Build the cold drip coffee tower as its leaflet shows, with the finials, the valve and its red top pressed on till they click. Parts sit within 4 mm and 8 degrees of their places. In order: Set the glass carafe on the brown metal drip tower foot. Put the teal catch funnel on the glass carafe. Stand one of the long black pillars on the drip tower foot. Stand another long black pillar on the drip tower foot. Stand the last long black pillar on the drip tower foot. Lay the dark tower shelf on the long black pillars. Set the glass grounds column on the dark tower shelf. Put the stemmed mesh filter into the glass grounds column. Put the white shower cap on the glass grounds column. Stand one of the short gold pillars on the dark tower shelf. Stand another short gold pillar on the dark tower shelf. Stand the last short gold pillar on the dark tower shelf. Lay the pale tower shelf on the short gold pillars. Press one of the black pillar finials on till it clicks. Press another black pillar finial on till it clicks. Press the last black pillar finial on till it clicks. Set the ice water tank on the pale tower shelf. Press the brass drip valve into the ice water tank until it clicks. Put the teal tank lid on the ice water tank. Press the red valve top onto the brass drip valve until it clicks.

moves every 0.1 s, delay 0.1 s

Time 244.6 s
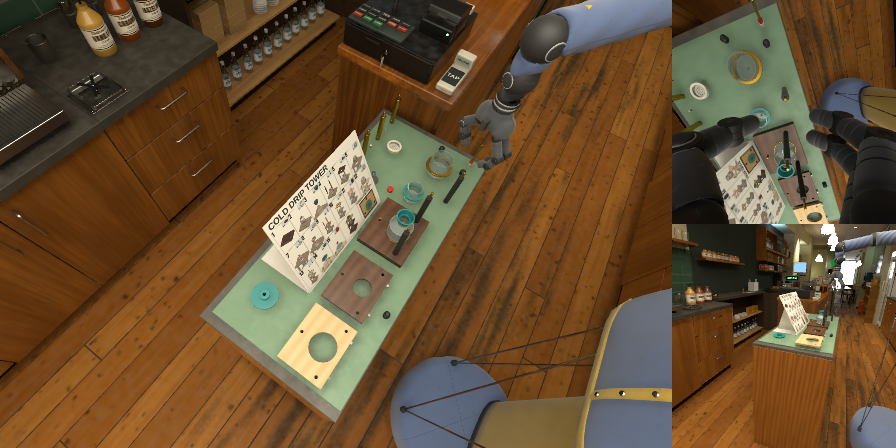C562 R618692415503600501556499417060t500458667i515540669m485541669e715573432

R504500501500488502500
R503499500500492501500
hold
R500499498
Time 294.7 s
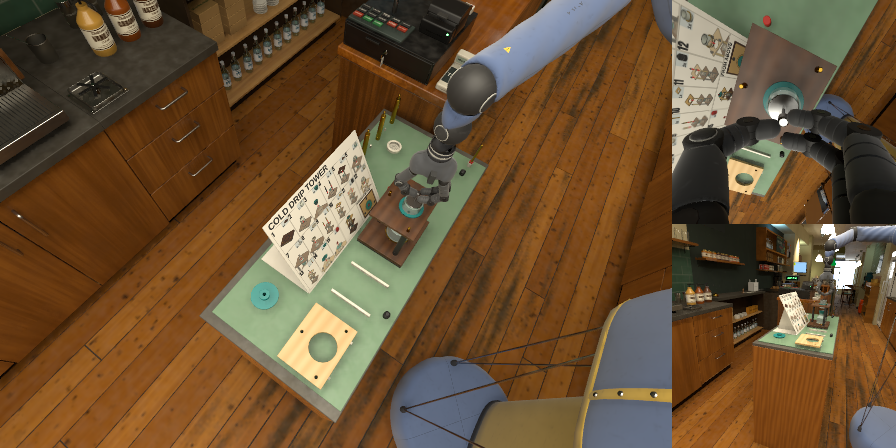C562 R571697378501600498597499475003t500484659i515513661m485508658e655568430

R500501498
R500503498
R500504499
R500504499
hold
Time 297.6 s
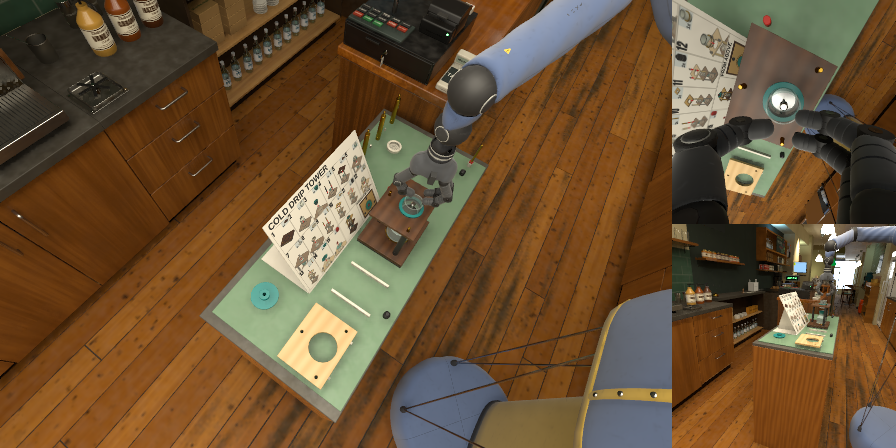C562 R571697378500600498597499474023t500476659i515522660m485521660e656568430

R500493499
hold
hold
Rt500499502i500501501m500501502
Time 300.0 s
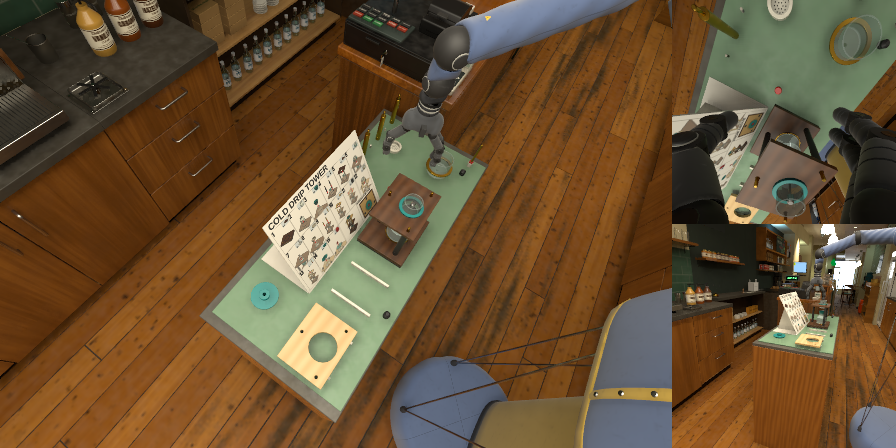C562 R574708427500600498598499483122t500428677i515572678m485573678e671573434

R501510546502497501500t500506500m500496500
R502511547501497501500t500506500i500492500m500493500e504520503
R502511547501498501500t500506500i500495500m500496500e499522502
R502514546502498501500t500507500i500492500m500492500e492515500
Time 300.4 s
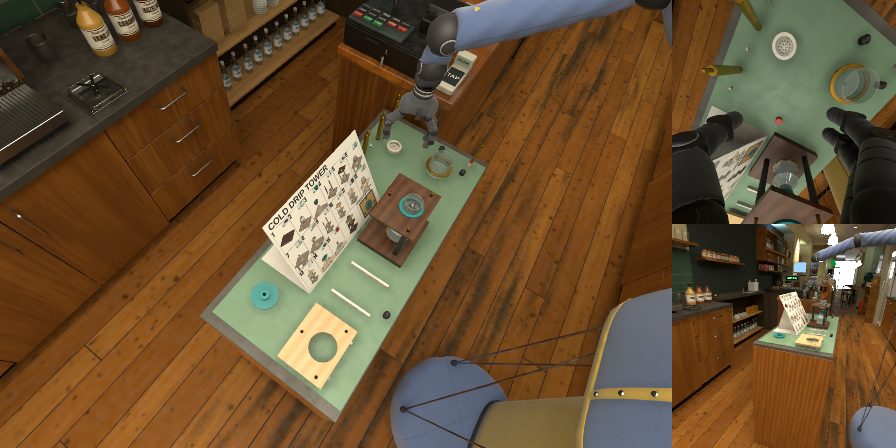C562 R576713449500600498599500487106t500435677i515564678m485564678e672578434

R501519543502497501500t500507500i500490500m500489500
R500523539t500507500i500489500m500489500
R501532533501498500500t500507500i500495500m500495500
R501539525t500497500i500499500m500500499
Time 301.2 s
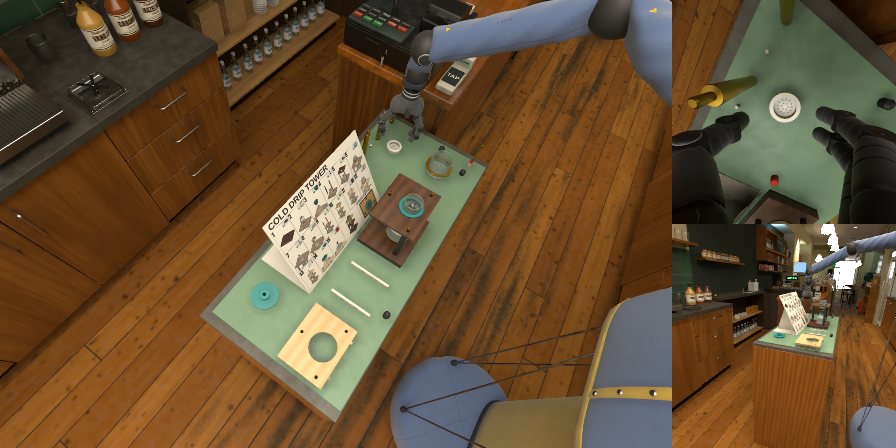C562 R577740475500600499600500491086t500442677i515551678m485551678e661595433

R501509498t500505500
Rt500502500i500498500m500498500
Rt500504500i500495500m500496500
Rt500501500i500500499m500501500
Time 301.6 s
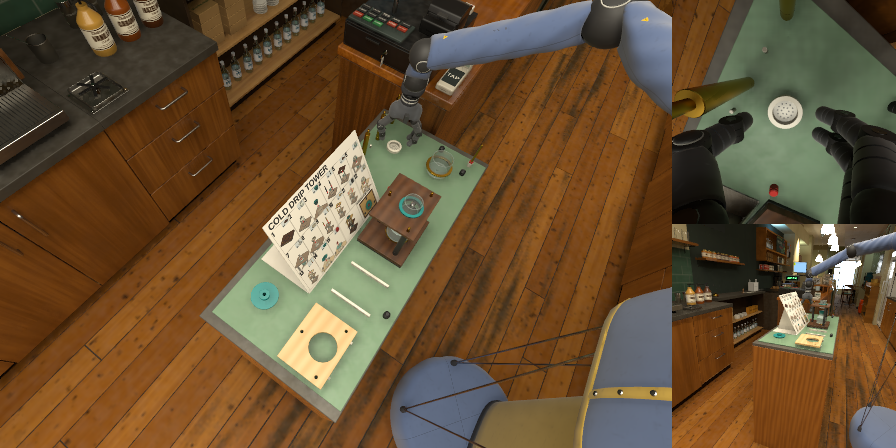C562 R577745475500600500600500491080t500447677i515550678m485550678e660600433

R500500498i500501500m500501500
R500505498
R499511498501500500500
R499515498
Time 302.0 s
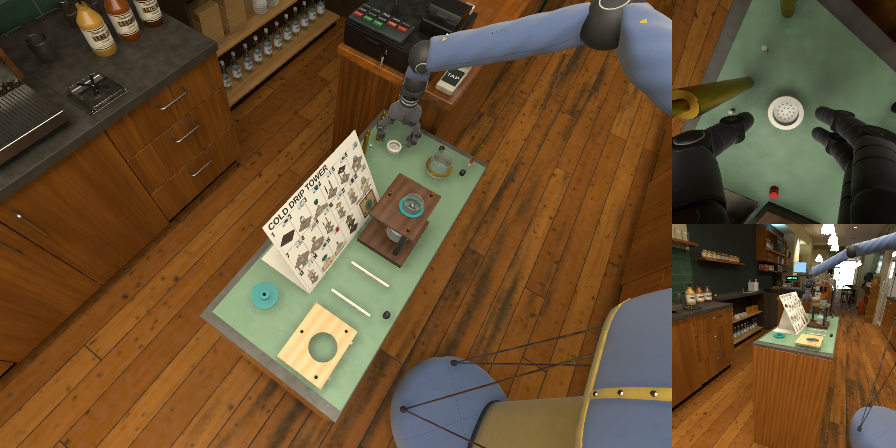C562 R577748475500600500600500491079t500448677i515550678m485550678e660601433

R500516498
R500514499
R500510498
R501505498
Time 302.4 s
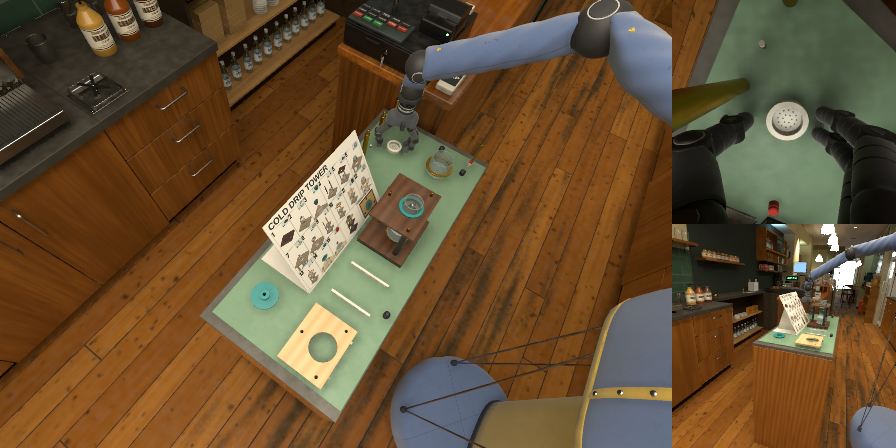C562 R576755475500600500600500491079t500448677i515550678m485550678e657606432

hold
hold
Rt500504500i500496500m500496500
Rt500505500i500495500m500495500
Rt500505500i500495500m500495500
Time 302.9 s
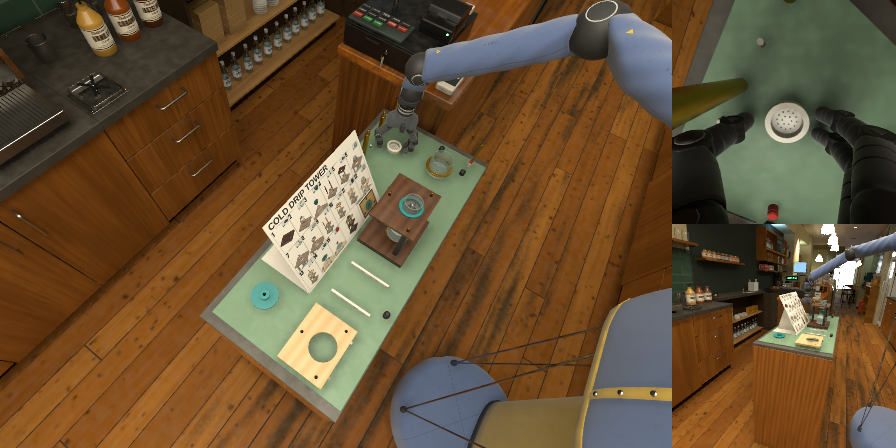C562 R577756475500600500600500491076t500450677i515549678m485549678e657607432

Rt500505500i500495500m500495500
Rt500505500i500495500m500495500
Rt500505500i500495500m500495500
Rt500505500i500495500m500495500
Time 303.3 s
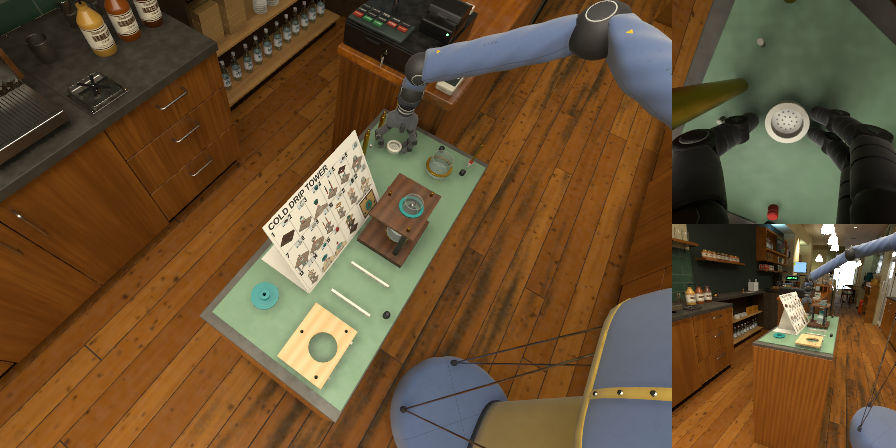C562 R577756475500600501600500491066t500455677i515544678m485543678e657607432

Rt500505500i500495500m500495500
Rt500505500i500495500m500495500
Rt500505500i500495500m500495500
Rt500505500i500495500m500495500
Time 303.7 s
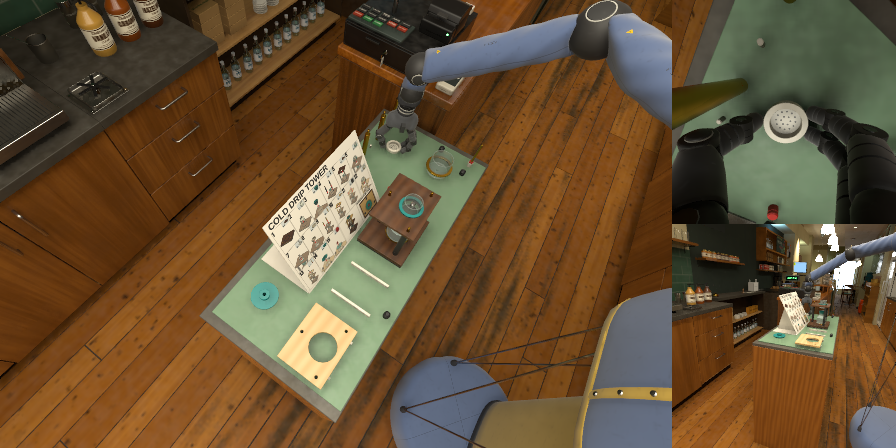C562 R577756475500600501600500491053t500462677i515538678m485537678e657607432

Rt500501500i500499500m500499500
Rt500505499i500496499m500496499
Rt500510497i500493498m500493498
Rt500513497i500490498m500490498
Ri500491498m500491498
Rt500513497i500490498m500490498
Rt500512497
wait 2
R500491499
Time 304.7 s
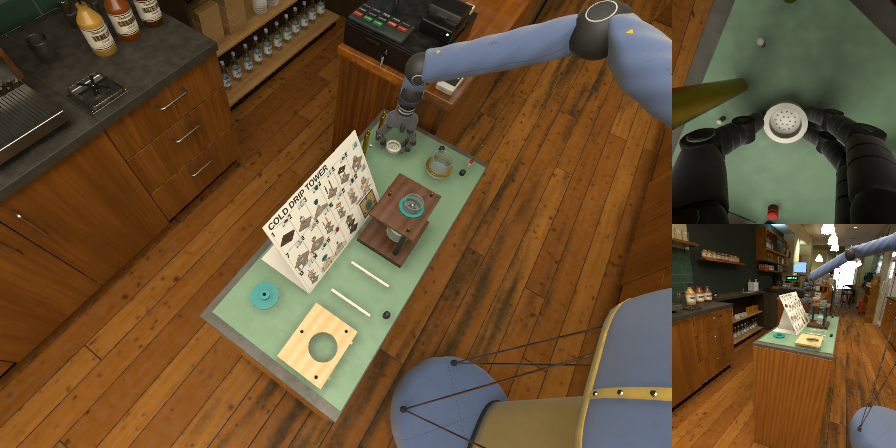C562 R577756475500600501600500491049t500464677i515536678m485535678e657607432

R500483499
R501480498
R500482497
R500488498
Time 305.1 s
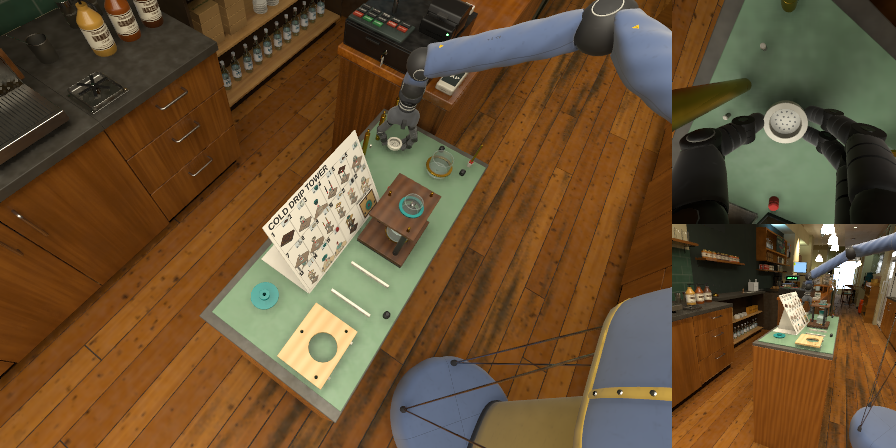C562 R577751475500600501600500491049t500464676i515536678m485535678e659604433

hold
hold
R500498499
hold
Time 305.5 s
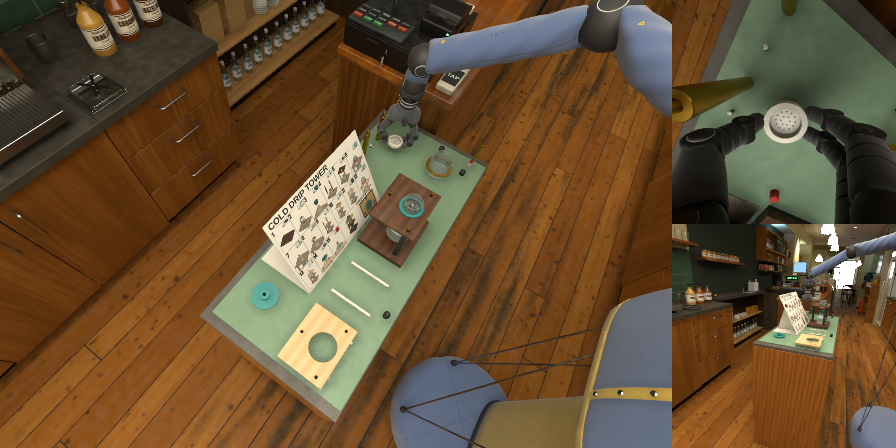C562 R576748475500600501600500491049t500464676i515536678m485535678e660602433

hold
hold
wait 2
R501487498
R501476498
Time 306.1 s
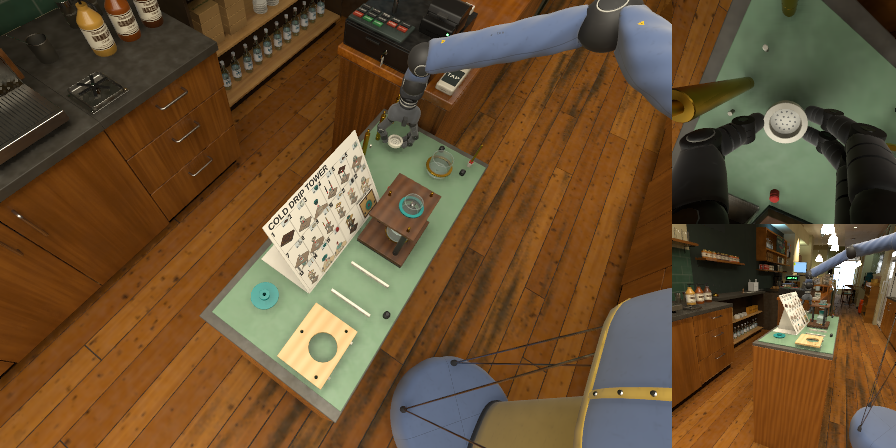C562 R576748475500600501600500491049t500464676i515536678m485535678e660602433

R500464494
R500457489
R499454481
R500457472e510478502
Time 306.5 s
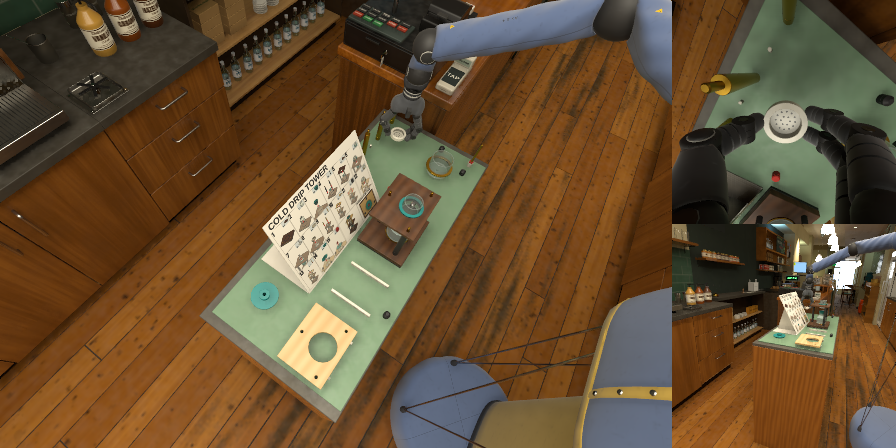C562 R576734473499600501600501491049t500464676i515536678m485535678e665594434

R499462463
R499470457
R498477452
R498480450
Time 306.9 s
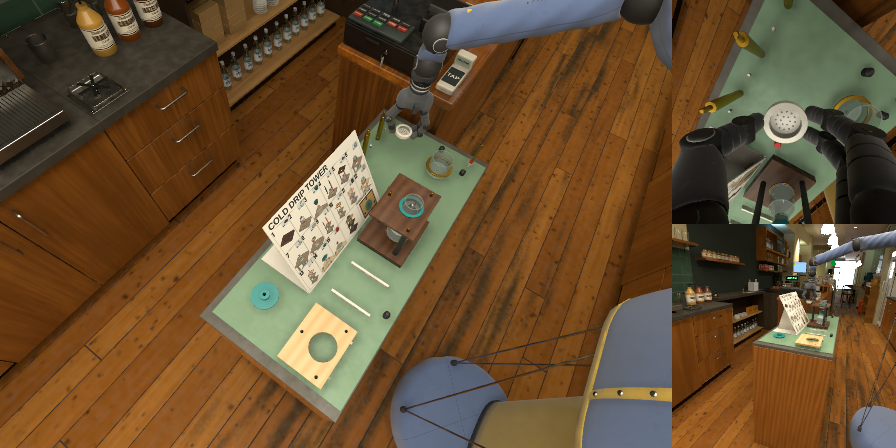C562 R576719458499600501600501491049t500464676i515536678m485535678e672585435

R499483449
R499484449e496493499
R498483448
R498483448
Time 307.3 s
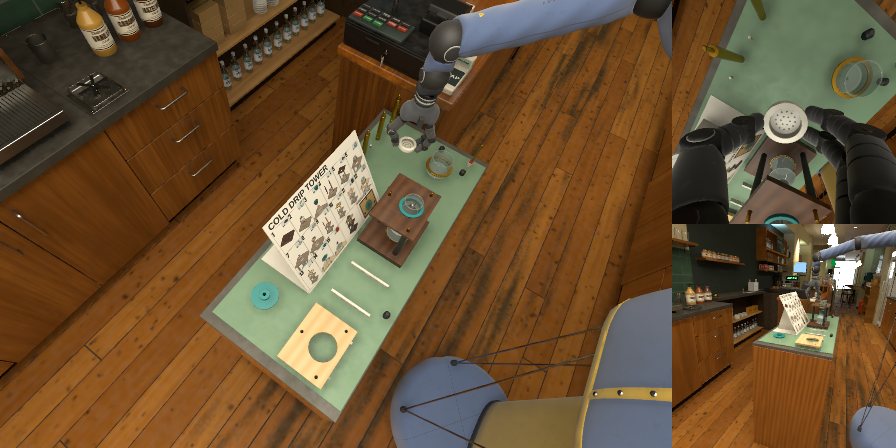C562 R575711437499600501600501491049t500464676i515536678m485535678e674582435

R498484449
R498484450499500499500
R498484450e485493497
R499484449e485492497
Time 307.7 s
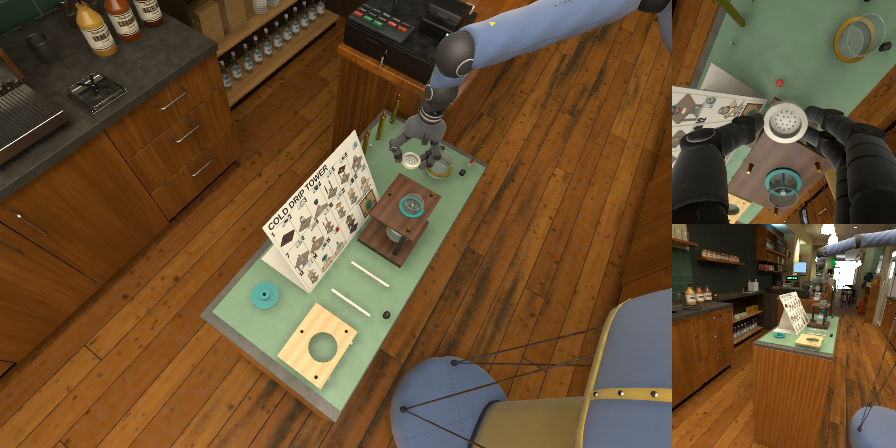C562 R573704415499600501600501491049t500464676i515536678m485535678e671579435

R499483448e484495497
R499484449e482494496
R498487452e478486494
R499491459e477481492
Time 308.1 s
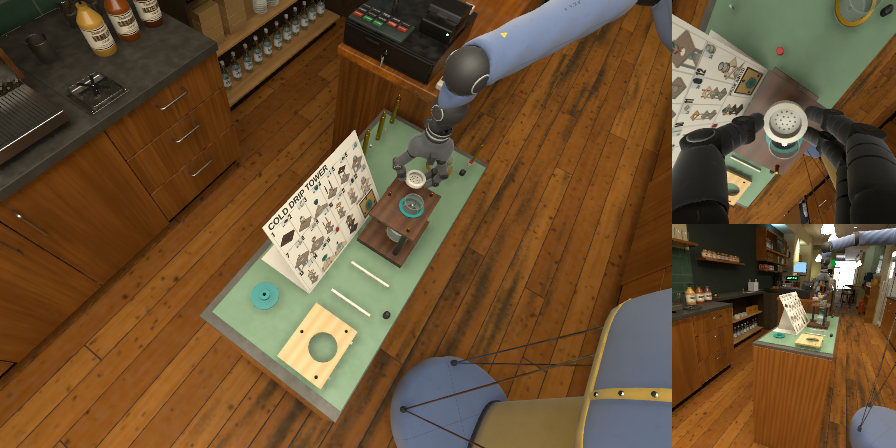C562 R572697392500600501600500491049t500464676i515536678m485535678e664575433

R499500473e484491495
R500510486
R501509496
R501502499
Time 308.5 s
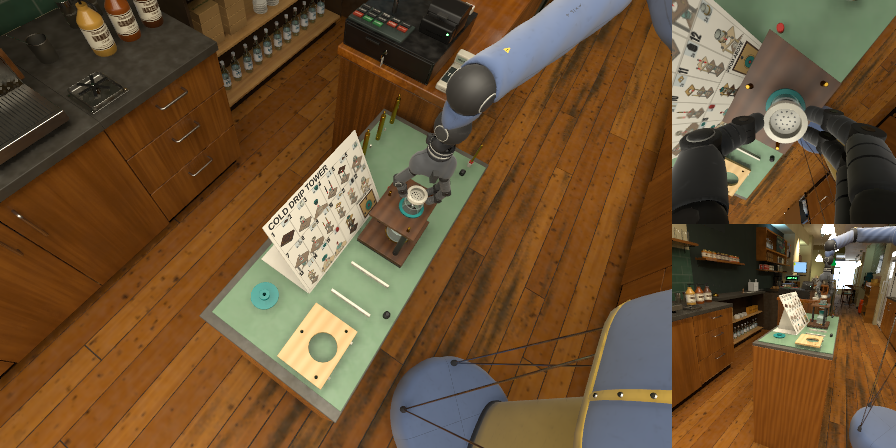C562 R571698380500600501600500491049t500464676i515536678m485535678e656571431

hold
hold
hold
hold
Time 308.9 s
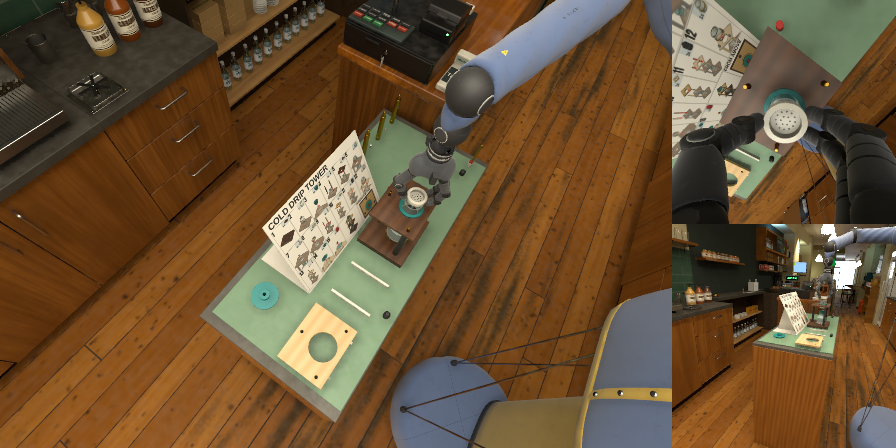C562 R571699380500600500600500491049t500464676i515536678m485535678e656572431

R499499498
hold
hold
hold
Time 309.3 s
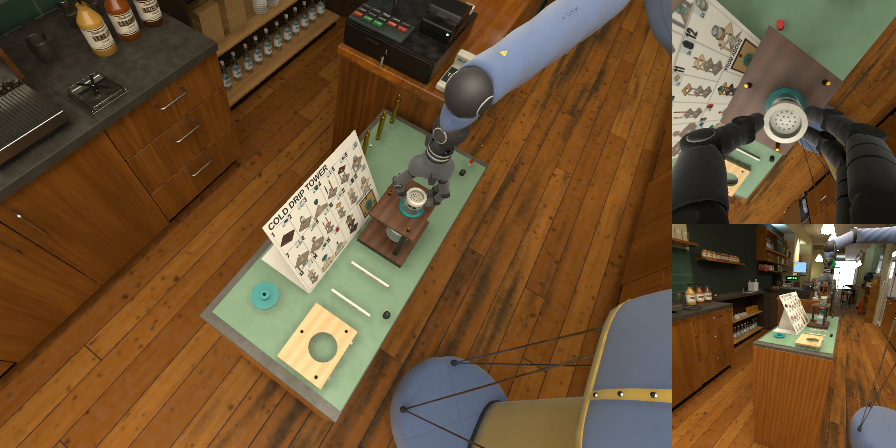C562 R571699380500600500600500491049t500464676i515536678m485535678e655572431

R501503499
R501507499
hold
hold
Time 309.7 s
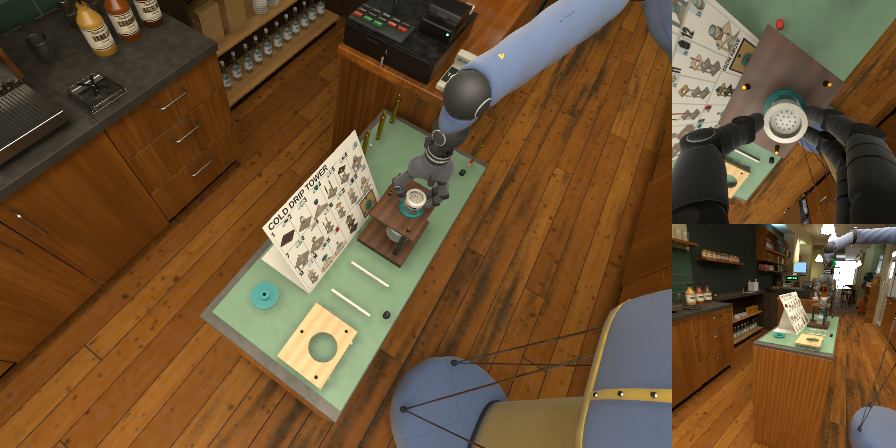C562 R571701380500600500600500491049t500464676i515536678m485535678e655573431

R501499498
R501499498
hold
hold
R500501499
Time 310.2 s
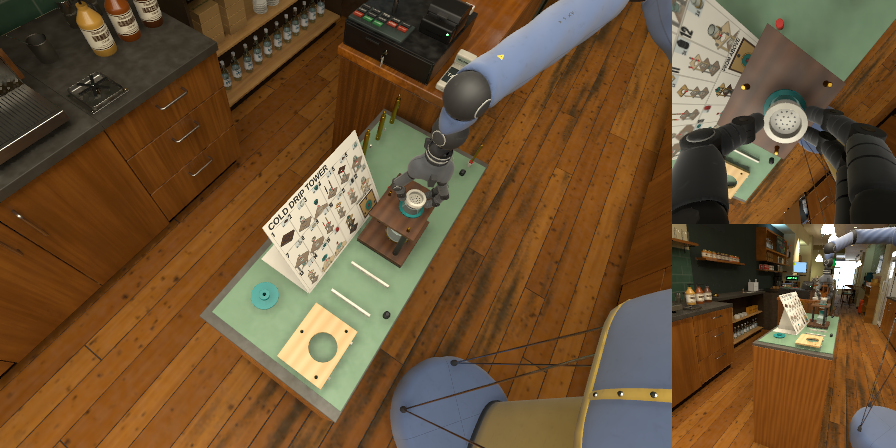C562 R571701380500600500600500491049t500464676i515536678m485535678e655573431

R500503499
R500504498
R501504498
hold
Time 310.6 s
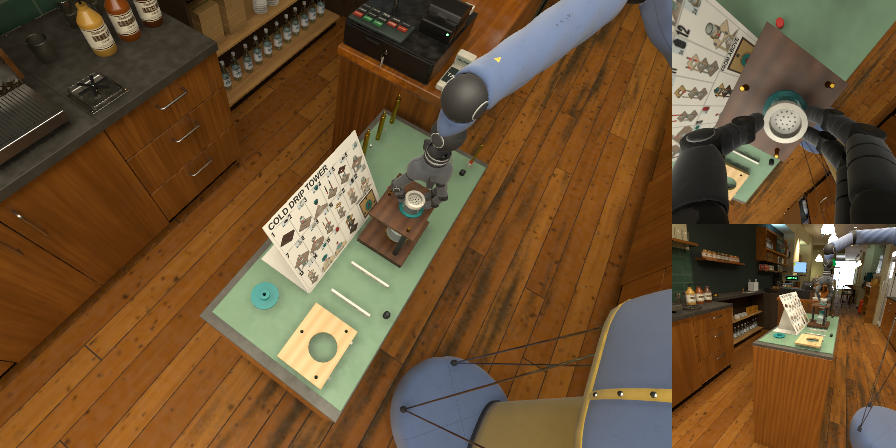C562 R571703380500600500600500491049t500464676i515536678m485535678e655574431

hold
Rt500509498i500492499m500493499
R500498498t500503500i500497500m500498500
Rt500499500i500501500m500501500
Rt500498500i500502500m500502500
Rt500497500i500503500m500503500
Rt500496500i500504500m500504500
Rt500490500i500509500m500509500
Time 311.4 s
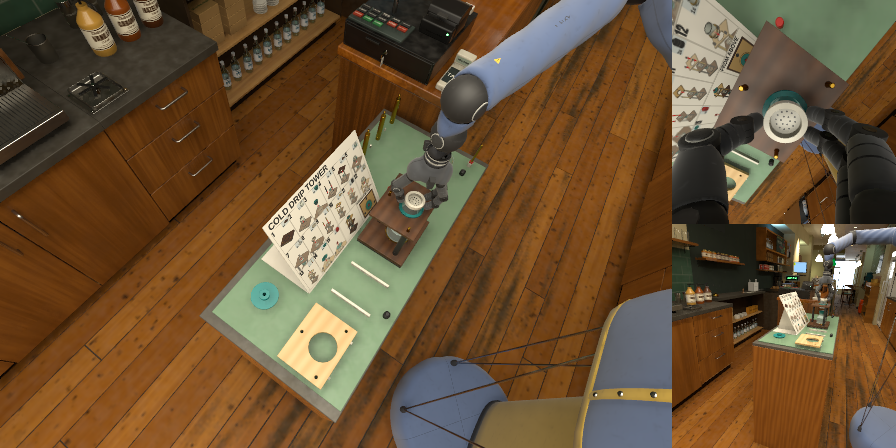C562 R571703380500600500600500491054t500462677i515538678m485537678e655575431

Ri500507500
Rt500494500
R500491499
R500482499t500501500i500499500m500500499
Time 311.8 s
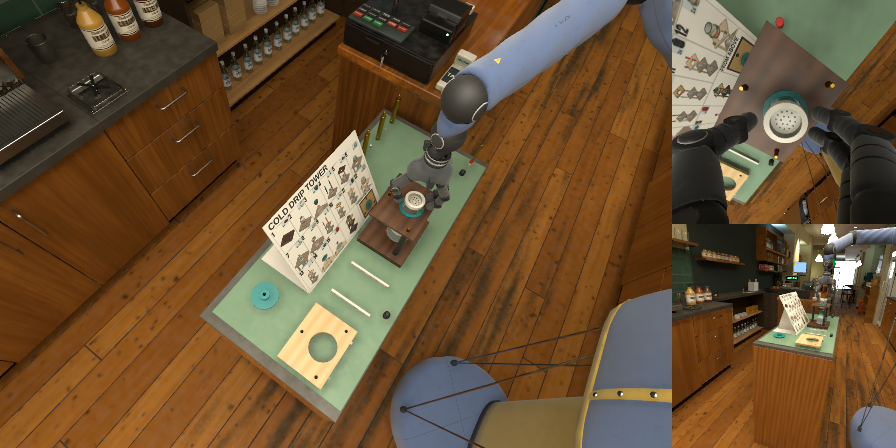C562 R571703380500600500600500491070t500453677i515546678m485545678e655575431

R497476507500502500500t500501500i500499500m500499500e508487500
R493475520500504500500t500502500i500498500m500498500
R489485533500506499500t500503499m500498500
R486502541500508499500t500501500i500499500m500499500
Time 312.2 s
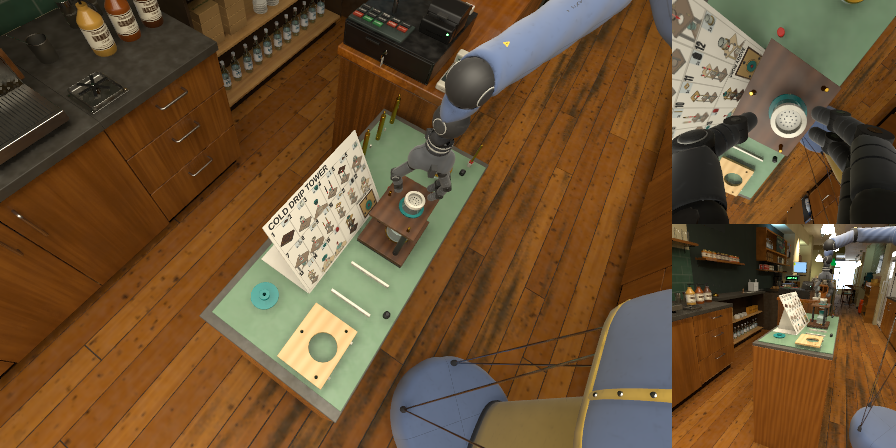C562 R570694385500600500599500488069t500453677i515545678m485545678e658569431

R484511545500508500500t500502500i500499500m500499500
R484512546500508500500t500505500i500495500m500496500e502507502
R485512545501509500500t500504500m500495500
R485511544502509501500t500503500i500497500m500497500
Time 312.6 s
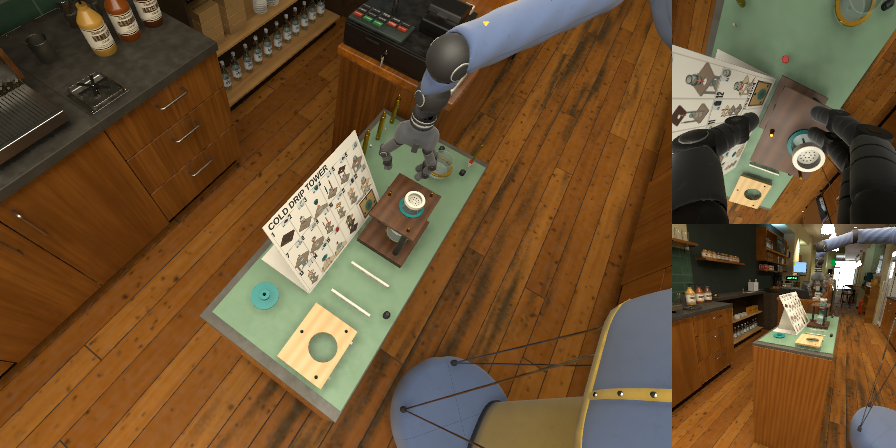C562 R563698405501600499597499476065t500456677i515543678m485543678e659572432

R484511543501509501500
R485511544501508501500t500502500i500498500m500499500
R484511545501508501500t500505499i500495499m500496499e488508498
R484511545501509501500t500505500i500495500m500495500
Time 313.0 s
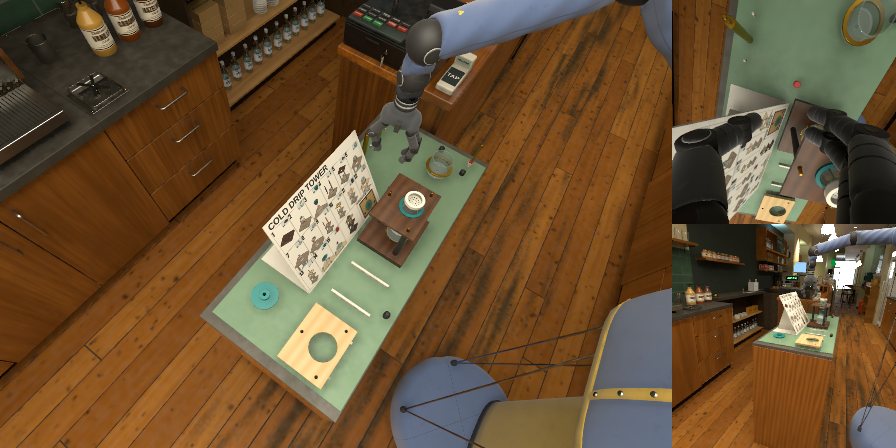C562 R557704426501600499593499463059t500459677i515540678m485540678e656576432

R484511545502509501500t500504500i500495500
R485512544502508501500t500500501i500499500m500500501
R486511542501508501500t500504500i500497500m500497500
R487510538501507500500t500503500i500497500m500495500
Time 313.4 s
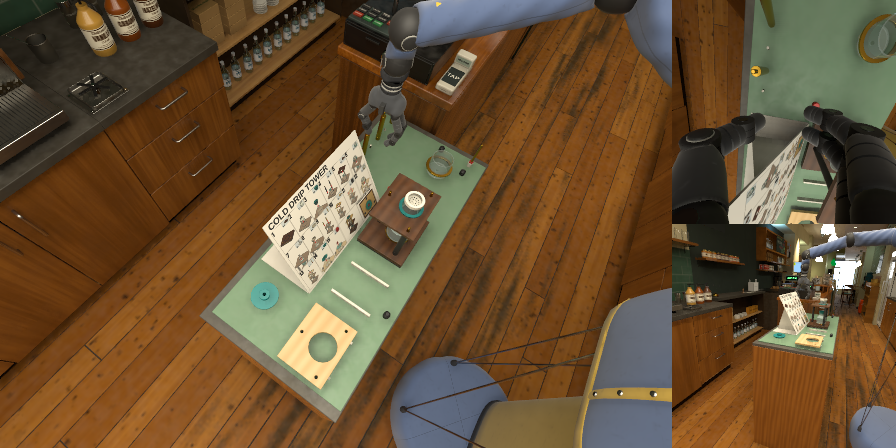C562 R550709447501600499587499451049t500464676i515535678m485536678e649580430

R489507530502506500500t500503499m500497499
R492504520502504501500t500501500i500499500m500499500
R496501510501502501500t500502500i500498500m500499500
Rt500500501i500499500m500500501
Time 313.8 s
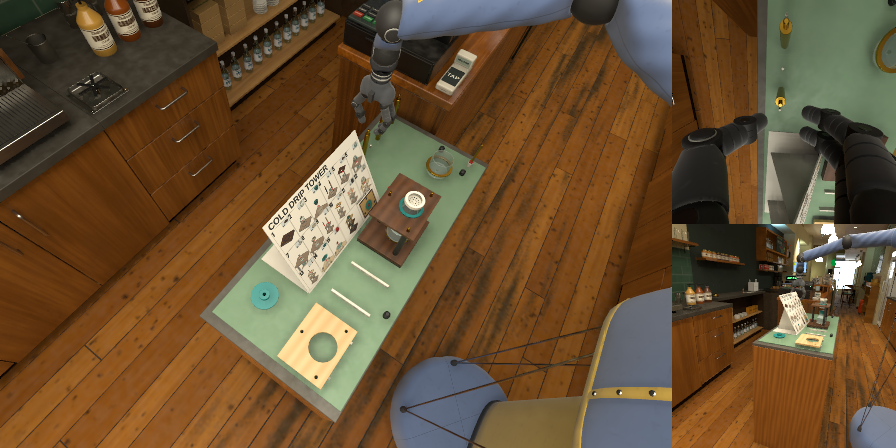C562 R546714462501600499583499444043t500467676i515532678m485533678e641585428

Rt500502500i500498500m500498500
Rt500499500i500501500m500499500
Ri500501500
R500504499501500500500t500499500i500501500
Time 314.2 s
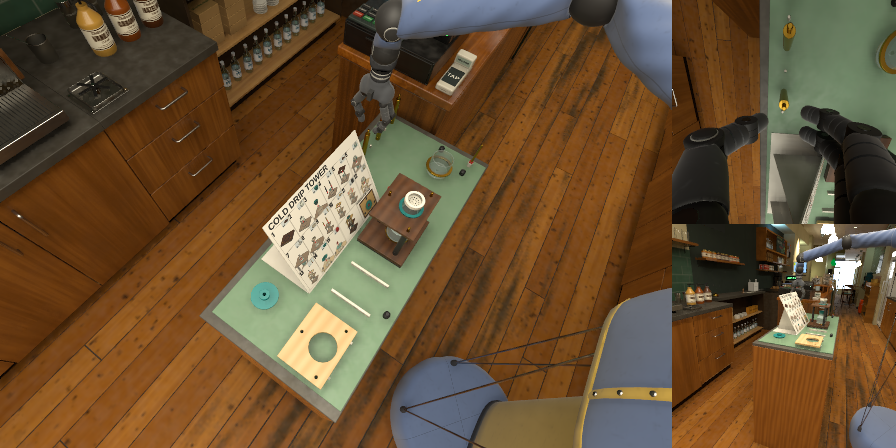C562 R546714463500600499582499443041t500468677i515531678m485532678e641585428

R500512498501501500500t500501500i500499500m500498500
R500518498t500503500i500498500
R499520498501500501500t500501500i500499500m500499500
R500521498t500501500i500499500m500499500
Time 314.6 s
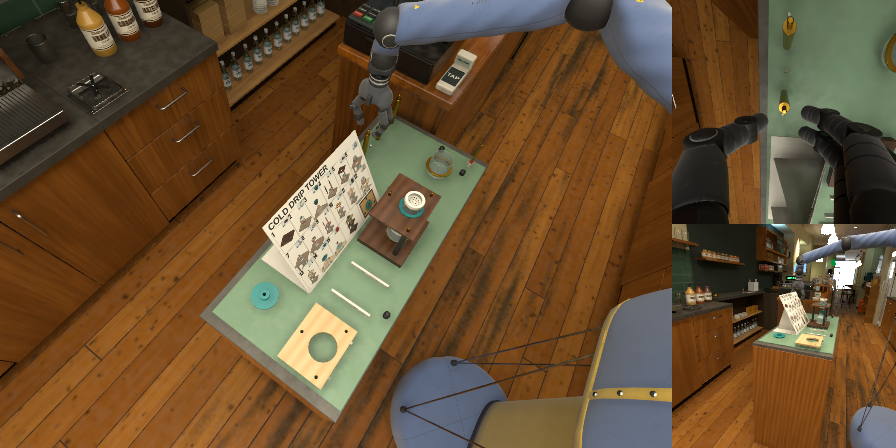C562 R545719463500600500582500442040t500468676i515531678m485531678e639588428

R501521498t500504499i500497499m500496499e490514497
R501520498t500504500i500495500m500495500
R501519498t500502500i500498500m500499500
R501517499i500500501m500500501
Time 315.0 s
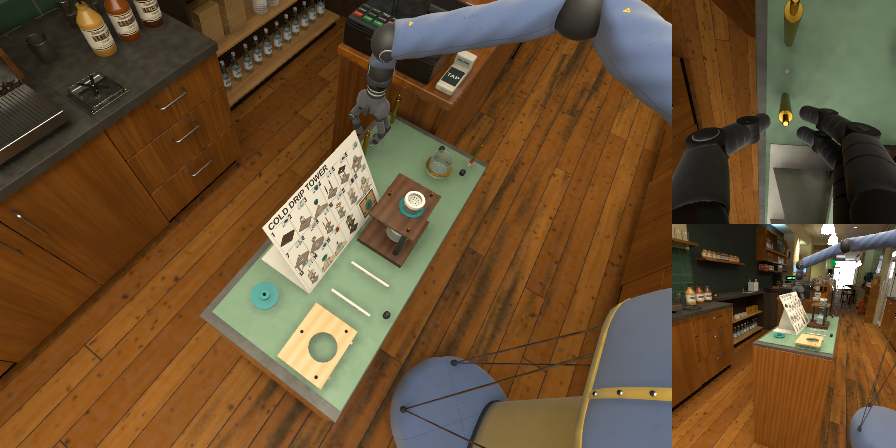C562 R545729463500600500582500443034t500471676i515528678m485528678e637593427

R500514499t500501500i500500501m500499500
R501509498t500504499i500497499m500497499
Rt500499500i500499500m500499500
Rt500502500i500497499m500498500
